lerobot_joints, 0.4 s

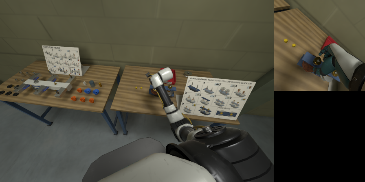R joints 15 21 103 4 -85 30, 498 -387 132, 0 0 -100, 88 -47 0, 33, tips 15 13 124, 15 80 125, 6 43 74, -10 41 66, -22 39 59. Torso joints 443. Base. Head -22 50. Camera 63 -33 692, 59 -24 -77, -37 -93 0
{"j1.pos": 15.3, "j2.pos": 21.5, "j3.pos": 102.8, "j4.pos": 3.8, "j5.pos": -85.0, "j6.pos": 29.6, "grip.pos": 35, "thumb_x.pos": 15.1, "thumb_y.pos": 13.3, "thumb_z.pos": 124.3, "index_x.pos": 15.4, "index_y.pos": 79.9, "index_z.pos": 125.1, "middle_x.pos": 6.4, "middle_y.pos": 43.3, "middle_z.pos": 74.3, "ring_x.pos": -9.7, "ring_y.pos": 40.5, "ring_z.pos": 65.7, "little_x.pos": -21.6, "little_y.pos": 39.1, "little_z.pos": 59.2, "t1.pos": 443.3, "forward.pos": 0.0, "left.pos": 0.0, "turn_left.pos": 0.0, "pan.pos": -22.0, "tilt.pos": 50.0}

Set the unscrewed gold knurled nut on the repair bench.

{"j1.pos": 15.2, "j2.pos": 21.4, "j3.pos": 102.7, "j4.pos": 3.7, "j5.pos": -84.9, "j6.pos": 29.6, "grip.pos": 28, "thumb_x.pos": 15.0, "thumb_y.pos": 17.6, "thumb_z.pos": 124.2, "index_x.pos": 15.4, "index_y.pos": 74.5, "index_z.pos": 125.2, "middle_x.pos": 6.3, "middle_y.pos": 43.4, "middle_z.pos": 74.4, "ring_x.pos": -9.7, "ring_y.pos": 40.6, "ring_z.pos": 65.9, "little_x.pos": -21.5, "little_y.pos": 39.1, "little_z.pos": 59.3, "t1.pos": 443.3, "forward.pos": 0.1, "left.pos": -0.2, "turn_left.pos": 0.0, "pan.pos": -22.0, "tilt.pos": 50.0}
